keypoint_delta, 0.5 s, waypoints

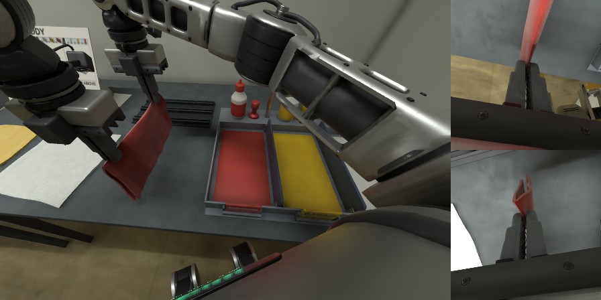R -196 227 378, 0 100 0, 100 0 -9, 4. L -216 227 179, 0 100 0, 100 0 -9, 4. Base. Head -20 50. Camera 1211, 0 77 64, 100 0 0

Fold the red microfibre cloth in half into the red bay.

R500501500504499500495499501 L500500500495501500504501499 B500500500
